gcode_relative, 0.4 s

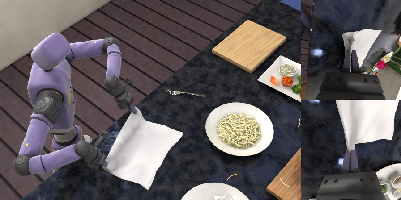R 249 -322 89, 28 21 -94, 89 -42 17, 2. L 369 -54 88, 44 -21 -87, 79 -37 49, 2. Camera 503 -1168 1440, -3 66 -75, 100 -3 -6

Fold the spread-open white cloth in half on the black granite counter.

T1 G91 G1 X-42.5 Y19.9 Z-49.9 A2.1 B4.5 C0.2 S0.0
T2 G91 G1 X-41.8 Y20.1 Z-49.0 A3.7 B7.5 C0.1 S0.7
